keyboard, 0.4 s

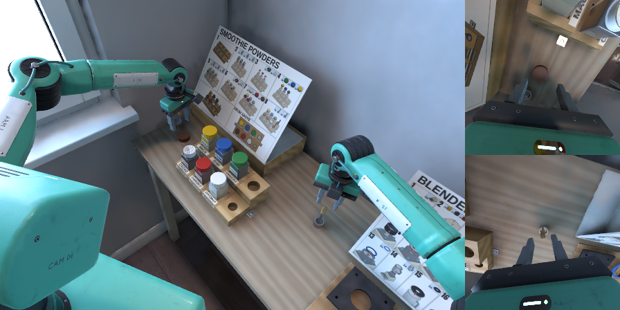R 284 712 455, -1 100 0, 90 1 -44, 36. L -175 736 803, 0 100 0, -64 0 -77, 62. Base. Camera 1624, 2 75 66, 100 -2 0

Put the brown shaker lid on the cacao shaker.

L> d4 f37 w6 e3
